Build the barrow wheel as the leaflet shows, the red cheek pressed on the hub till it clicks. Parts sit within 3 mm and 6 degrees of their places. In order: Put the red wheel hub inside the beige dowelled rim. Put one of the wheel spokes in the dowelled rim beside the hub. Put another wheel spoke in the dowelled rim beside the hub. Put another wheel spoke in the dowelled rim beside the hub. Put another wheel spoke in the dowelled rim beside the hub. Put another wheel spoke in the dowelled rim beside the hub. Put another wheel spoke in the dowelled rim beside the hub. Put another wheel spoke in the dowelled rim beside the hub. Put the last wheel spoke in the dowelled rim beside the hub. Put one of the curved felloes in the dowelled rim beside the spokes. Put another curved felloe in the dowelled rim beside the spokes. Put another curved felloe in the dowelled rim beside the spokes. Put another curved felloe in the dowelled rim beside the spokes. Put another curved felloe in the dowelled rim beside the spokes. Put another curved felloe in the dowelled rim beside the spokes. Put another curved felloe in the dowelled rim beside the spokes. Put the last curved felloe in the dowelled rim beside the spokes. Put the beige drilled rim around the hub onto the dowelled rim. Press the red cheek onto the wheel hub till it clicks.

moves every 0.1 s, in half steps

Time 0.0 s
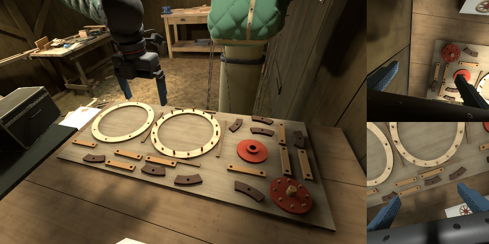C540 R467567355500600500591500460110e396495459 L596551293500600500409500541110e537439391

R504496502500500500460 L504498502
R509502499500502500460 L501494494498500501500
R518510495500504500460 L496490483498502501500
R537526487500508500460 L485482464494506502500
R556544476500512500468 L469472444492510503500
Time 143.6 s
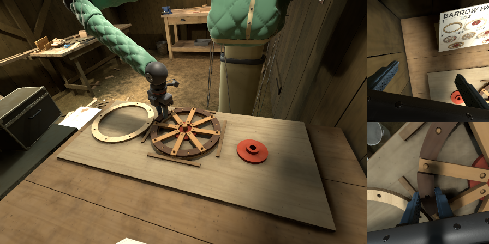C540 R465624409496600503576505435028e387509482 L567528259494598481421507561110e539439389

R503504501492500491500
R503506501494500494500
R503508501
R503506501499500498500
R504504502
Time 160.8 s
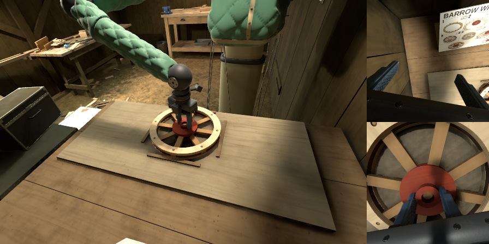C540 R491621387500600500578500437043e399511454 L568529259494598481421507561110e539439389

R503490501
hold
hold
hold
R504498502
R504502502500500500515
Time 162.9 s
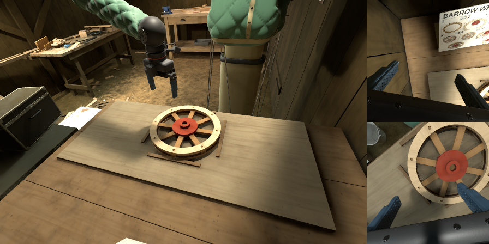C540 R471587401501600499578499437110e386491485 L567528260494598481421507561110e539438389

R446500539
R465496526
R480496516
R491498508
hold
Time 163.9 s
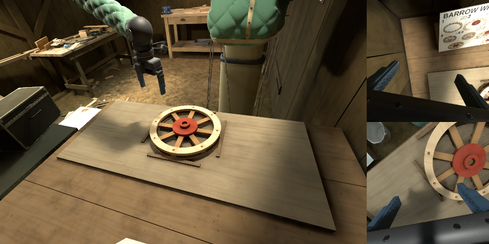C540 R461587408500600500578500437110e383492498 L567529259494598481421507561110e539438388

hold
hold
hold
hold
hold
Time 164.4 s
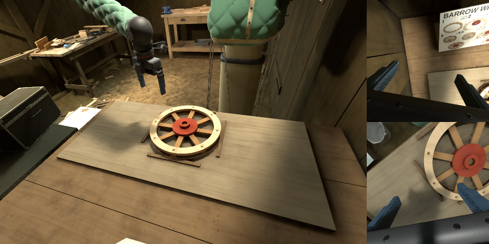C540 R461587407500600500578500437110e383492498 L568529259494598481421507561110e539438388

done
